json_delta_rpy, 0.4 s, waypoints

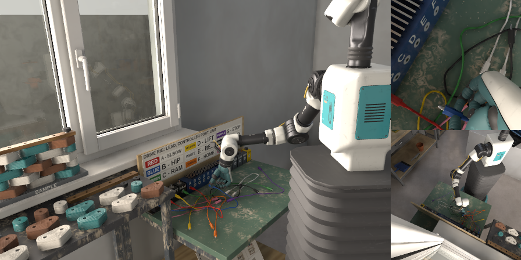R 421 -406 61, 63 30 -72, -47 -58 -66, 0, tips 17 36 106, 19 57 108, 6 44 63, -10 42 56, -22 41 51. Base. Camera 469 944 783, 1 -95 -30, -100 0 -4

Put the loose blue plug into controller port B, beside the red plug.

{"arm": {"position": {"x": 10.9, "y": -9.1, "z": -4.1}, "rotation": {"roll": 1.2, "pitch": 0.2, "yaw": -3.0}, "thumb": {"thumb_x": 3.9, "thumb_y": 22.7, "thumb_z": -16.1}, "index": {"index_x": 4.9, "index_y": -21.9, "index_z": -15.8}, "middle": {"middle_x": 0.0, "middle_y": 0.1, "middle_z": 0.0}, "ring": {"ring_x": -0.1, "ring_y": -0.6, "ring_z": 0.4}, "little": {"little_x": 0.3, "little_y": 0.0, "little_z": -0.1}}, "base": {"forward": 0.1, "left": -0.1, "turn_left": 0.0}}
